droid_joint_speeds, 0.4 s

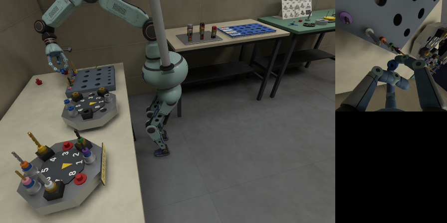R joints -3 42 74 33 75 -119, 532 168 990, -25 52 -82, -24 78 58, 28, tips 0 28 102, 18 8 147, -17 8 147. Torso joints 288. Base. Camera -39 1194 1437, -3 -77 -63, -100 8 -5

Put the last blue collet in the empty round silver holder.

[-0.55, -0.45, 0.57, -0.55, -0.48, 0.97, 0.91, 0.000, 0.000, 0.000, 0.000, 0.000, 0.000, 0.000, 0.000, 0.000, 0.000, 0.000, 0.000, 0.000]
